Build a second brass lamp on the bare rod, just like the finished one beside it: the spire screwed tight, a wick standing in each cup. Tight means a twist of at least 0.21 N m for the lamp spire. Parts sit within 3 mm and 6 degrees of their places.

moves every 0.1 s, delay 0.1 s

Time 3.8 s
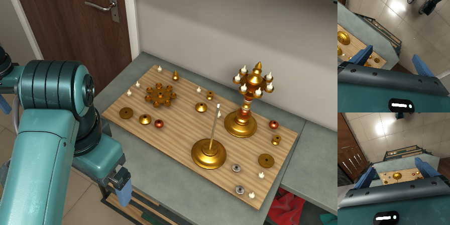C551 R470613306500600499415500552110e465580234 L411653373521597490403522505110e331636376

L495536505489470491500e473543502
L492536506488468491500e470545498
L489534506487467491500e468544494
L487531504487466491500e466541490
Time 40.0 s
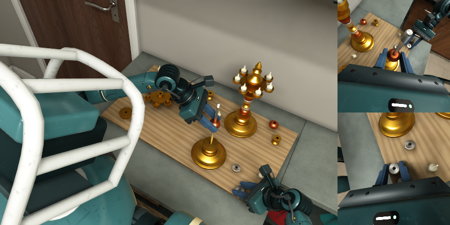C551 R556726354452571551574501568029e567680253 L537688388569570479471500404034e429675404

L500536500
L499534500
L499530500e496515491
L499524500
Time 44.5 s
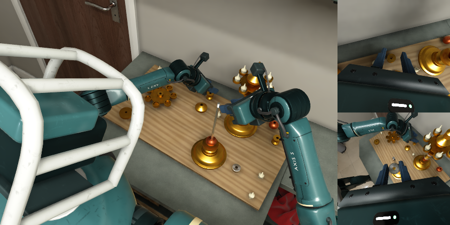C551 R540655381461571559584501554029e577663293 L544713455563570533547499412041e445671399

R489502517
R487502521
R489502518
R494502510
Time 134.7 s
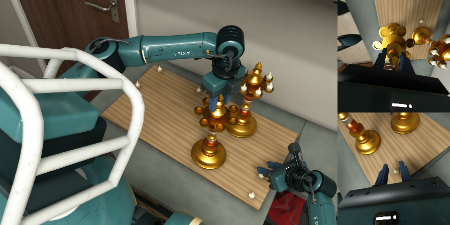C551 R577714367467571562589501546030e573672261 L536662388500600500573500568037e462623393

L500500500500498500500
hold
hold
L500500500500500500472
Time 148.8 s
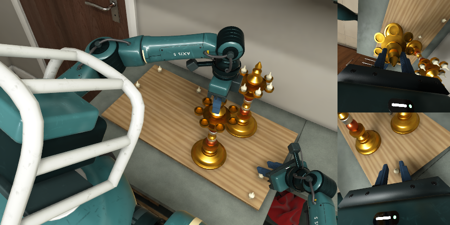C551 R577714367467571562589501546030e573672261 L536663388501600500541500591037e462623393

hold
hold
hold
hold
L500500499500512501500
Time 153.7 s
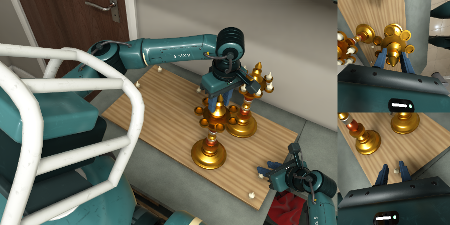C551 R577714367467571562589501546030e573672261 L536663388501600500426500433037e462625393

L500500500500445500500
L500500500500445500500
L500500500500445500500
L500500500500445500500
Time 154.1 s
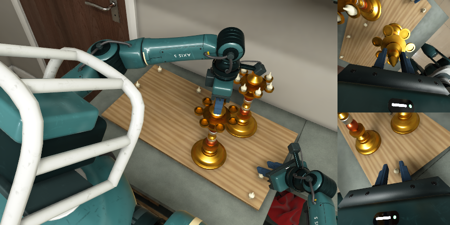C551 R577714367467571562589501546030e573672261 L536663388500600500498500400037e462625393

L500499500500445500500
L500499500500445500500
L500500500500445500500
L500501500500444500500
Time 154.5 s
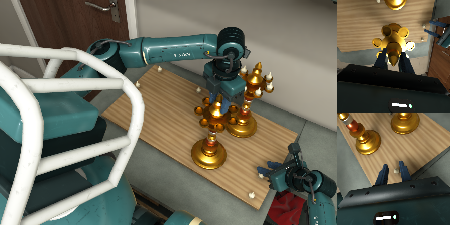C551 R577714367467571562589501546030e573672261 L536663388500600500572499430037e462624393

L500500500500445500500
L500500500500445500500
L500500500500445500500e501502500
L500500500500445500500
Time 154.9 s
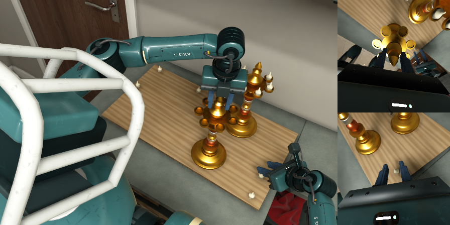C551 R577714367467571562589501546030e573672261 L536663388501600500600499505037e462624393

L500500500500445500500
L500500500500445500500
L500500500500445500500
L500500500500457500500
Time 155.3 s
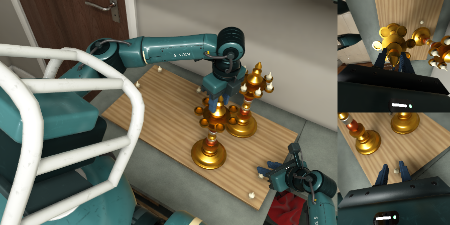C551 R577714367467571562589501546030e573672261 L536663388501600500557500582037e462623393

L500500500500479500500
hold
hold
L500500500500500500472
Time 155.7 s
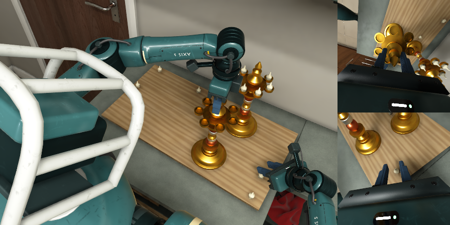C551 R577714367467571562589501546030e573672261 L536663388501600500541500591037e462623393

hold
hold
hold
L499500500500504500500
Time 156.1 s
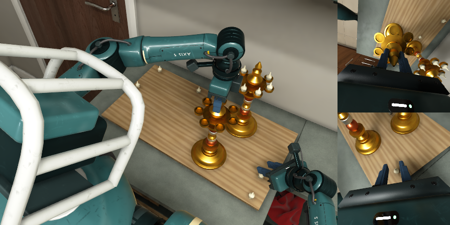C551 R577714367467571562589501546030e573672261 L536663388501600500540500592027e462623393

L499500500500522500500
L499500500500542500500
L499500500500551500500
L500500500500553500500
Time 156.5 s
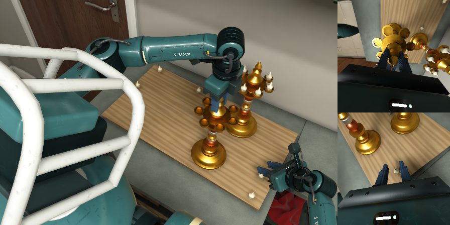C551 R577714367467571562589501546030e573672261 L536663388501600500580499560027e462623393

L500500500500554500500
L500500500500554500500
L500500500500553500500
L500500500500553500500
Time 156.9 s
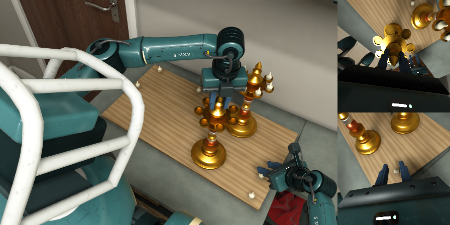C551 R577714367467571562589501546030e573672261 L536663388501600499599499486027e462624393

L500500500500554500500
L500500500500553500500
L500500500500553500500
L500500500500553500500
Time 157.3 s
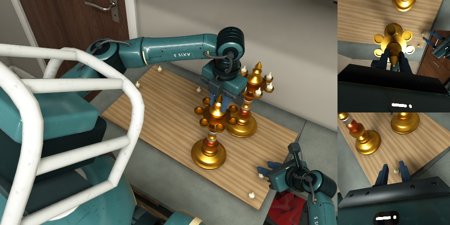C551 R577714367467571562589501546030e573672261 L536663388501600499551499414027e462624393

L500500500500554500500
L500500500500554500500
L500500500500553500500
L501500499500553500500
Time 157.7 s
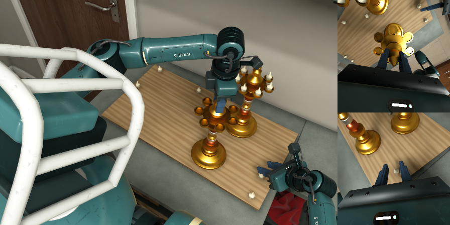C551 R577714367467571562589501546030e573672261 L536663388500600499484499401027e462625393

L501500499500553500500
L500500499500554499500
L500500499500554499500
L500500499500552500500
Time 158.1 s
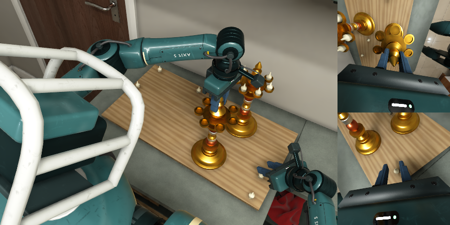C551 R577714367467571562589501546030e573672261 L536663388501600499414500449027e462625393

L500500499500539500500
L500500499500524500500
L500500499500517500500
L500500499500516500500
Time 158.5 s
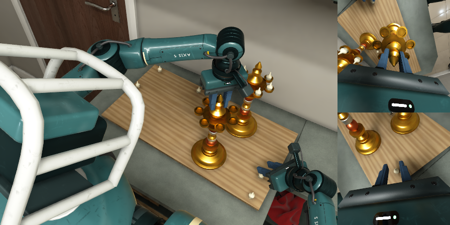C551 R577714367467571562589501546030e573672261 L536663388501600500402501481027e462625393

L500500499500512500500
L500500499500508500500
L500500499500506500500
L500500499500505500500
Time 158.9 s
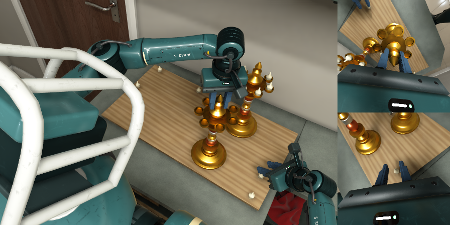C551 R577714367467571562589501546030e573672261 L536663388501600500400501495027e462625393

L500500499500505500500
L500500499500506500500
L500500499500506500500
L500500499500506500500
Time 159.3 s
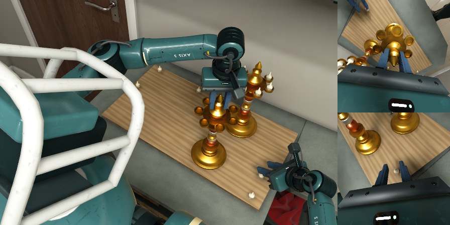C551 R577714367467571562589501546030e573672261 L536663388501600500400501503027e462625393

L500500499500506500500
L500500500500506500500
L500500500500505500500
L500500500500506500500
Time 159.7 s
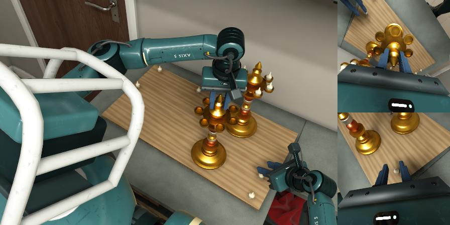C551 R577714367467571562589501546030e573672261 L536663388501600500400501510027e462625393

L500500500500510500500
L500500500500514500500
L500500501500516500500
L500500501500515500500
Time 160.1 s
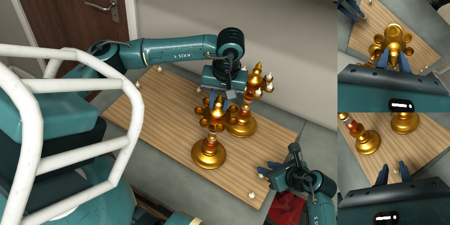C551 R577714367467571562589501546030e573672261 L536663388501600500404501528027e462625393

L500500500500512500500
L500500500500508500500
L500500500500506500500
L500500500500506500500
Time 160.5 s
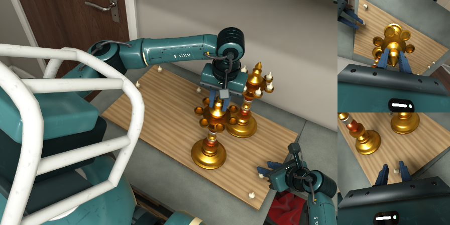C551 R577714367467571562589501546030e573672261 L536663388501600500408501540027e462625393

L500500500500506500500
L500500500500505500500
L500500500500505500500
L500500500500506500500
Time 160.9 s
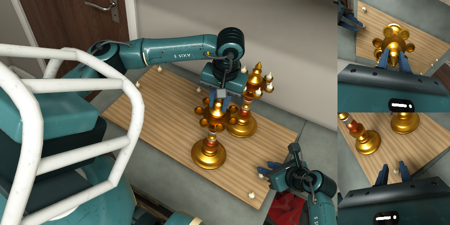C551 R577714367467571562589501546030e573672261 L536663388501600500411501546027e462625393

L500500500500506500500
L500500500500506500500
L500500500500506500500
L500500500500507500500
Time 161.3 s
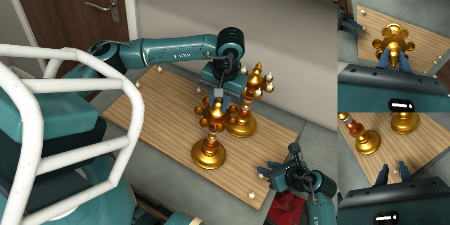C551 R577714367467571562589501546030e573672261 L536663388501600500415501553027e462625393

L500500500500510500500
L500500500500513500500
L500500500500512500500
L500500500500509500500
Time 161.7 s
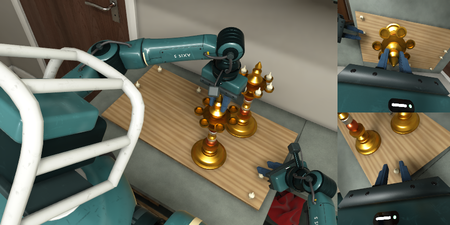C551 R577714367467571562589501546030e573672261 L536663388501600500426501567027e462625393

L500500500500507500500
L500500500500506500500
L500500500500505500500
L500500500500506500500
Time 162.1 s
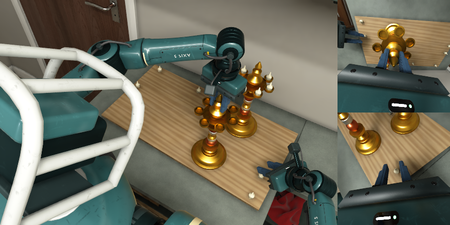C551 R577714367467571562589501546030e573672261 L536663388501600500430501572027e462625393

L500500500500506500500
L500500500500506500500
L500500500500499500500
hold
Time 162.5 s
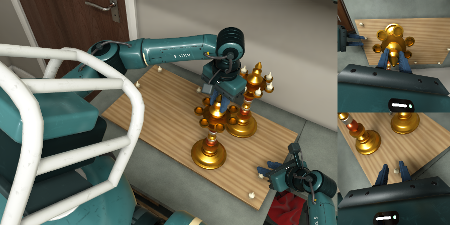C551 R577714367467571562589501546030e573672261 L536663388501600500434501575027e462625393

hold
hold
hold
L500500500500508500500
L500500500500516500500
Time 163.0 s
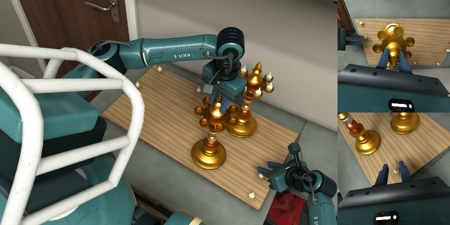C551 R577714367467571562589501546030e573672261 L536663388501600500439501579027e462625393

L500500500500520500500
L500500500500520500500
L500500500500513500500
L500500500500505500514
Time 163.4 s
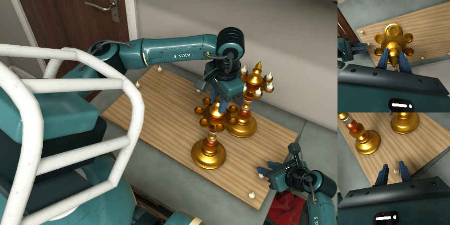C551 R577714367467571562589501546030e573672261 L536663388501600500456501590027e462625393

L500500500500502500510
hold
hold
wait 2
L500500500500479500500
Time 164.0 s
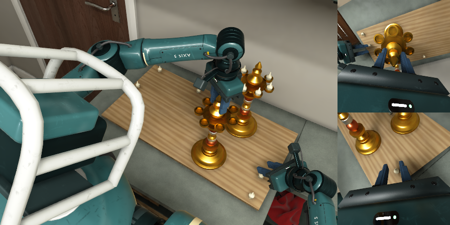C551 R577714367467571562589501546030e573672261 L536663388501600500458501591037e462625393

L500500500500459500500
L500500500500451500500
L500500500500451500500
L500500500500450500500
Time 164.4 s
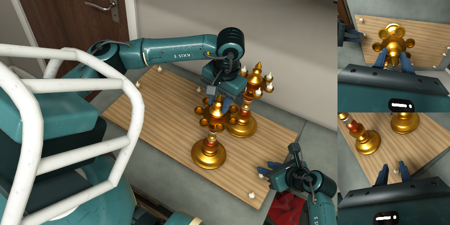C551 R577714367467571562589501546030e573672261 L536663388500600500416501554037e462625393

L500500500500450500500
L500500500500451500500
L500500500500451500500
L500500500500450500500
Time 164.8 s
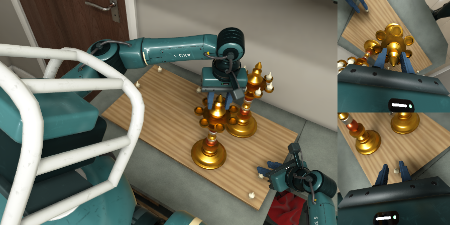C551 R577714367467571562589501546030e573672261 L536663388500600500401500484037e462624393

L500500500500450500500
L500500500500451500500
L500499500500451500500
L500499500500450500500
